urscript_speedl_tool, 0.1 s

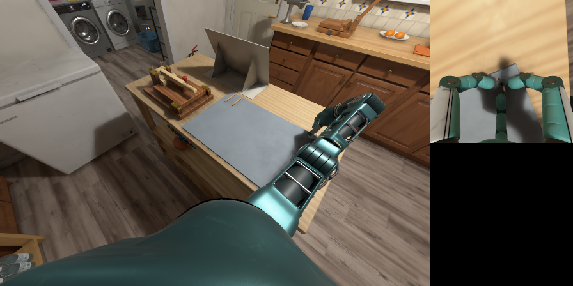R 469 521 418, -1 100 0, -13 0 -99, 28, tips 0 -23 137, 19 11 137, -19 11 137. Base. Head 11 54. Camera 541, 0 81 59, 100 0 0

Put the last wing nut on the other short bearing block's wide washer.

speedl(in_tool([0.003, 0.004, 0.037, 0.00, 0.00, 0.00]), a=5)
rq_move(206)
set_thumb([0.000, 0.000, 0.000])
set_index([0.000, 0.000, 0.000])
set_middle([0.000, 0.000, 0.000])
set_base([0.000, 0.000, 0.00])
set_head([0.00, 0.00])
